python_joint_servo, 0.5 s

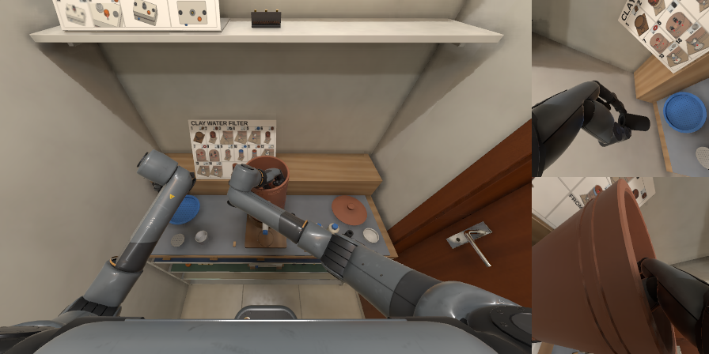R joints 34 1 -51 70 -20 -104 67, 563 -45 281, -11 -44 -89, 91 -41 9, 28, tips 17 16 124, 26 76 125, 6 44 75, -13 40 66. L joints 5 29 -13 114 -17 -93 32, 519 392 379, -9 44 -89, -90 -41 -11, 13, tips 17 -25 124, 25 -63 125, 6 -45 63, -14 -43 56. Torso joints 925. Base. Head 0 50. Camera 127 0 875, 64 0 -77, 0 -100 0
right.servo_j([0.598, 0.012, -0.897, 1.230, -0.347, -1.819, 1.176])
right.gripper.move(0.028)
right.move_thumb(0.017, 0.016, 0.124)
right.move_index(0.026, 0.076, 0.125)
right.move_middle(0.006, 0.044, 0.075)
right.move_ring(-0.013, 0.040, 0.066)
left.servo_j([0.089, 0.511, -0.222, 1.990, -0.290, -1.622, 0.558])
left.gripper.move(0.013)
left.move_thumb(0.017, -0.025, 0.124)
left.move_index(0.025, -0.063, 0.125)
left.move_middle(0.006, -0.045, 0.063)
left.move_ring(-0.014, -0.043, 0.056)
torso.move(0.925)
base.move(0.000, 0.000, 0.000)
head.move(0.000, 0.873)

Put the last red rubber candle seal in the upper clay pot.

right.servo_j([0.617, 0.017, -0.869, 1.300, -0.353, -1.882, 1.122])
right.move_thumb(0.016, 0.016, 0.124)
right.move_index(0.026, 0.077, 0.125)
right.move_middle(0.006, 0.044, 0.074)
left.gripper.move(0.000)
left.move_thumb(0.018, -0.035, 0.122)
left.move_index(0.024, -0.054, 0.122)
left.move_middle(0.006, -0.045, 0.064)
left.move_ring(-0.014, -0.043, 0.057)
head.move(0.003, 0.872)
